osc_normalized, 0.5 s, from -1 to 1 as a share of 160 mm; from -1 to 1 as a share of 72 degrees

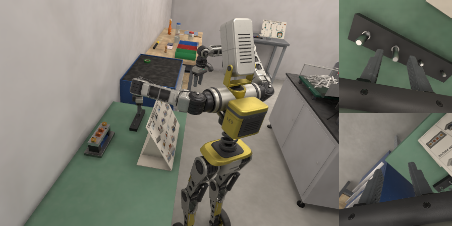R 365 5 302, 0 0 -100, -42 91 0, 44. L 515 343 68, 0 0 -100, -95 32 0, 42. Base. Camera -703 766 910, 73 -40 -55, -42 -90 9

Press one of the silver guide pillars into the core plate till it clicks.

[0.000, 0.000, 0.000, 0.000, 0.000, 0.000, 0.20, 0.002, 0.001, -0.062, 0.000, 0.000, 0.000, 0.96, 0.000, 0.000, 0.000]
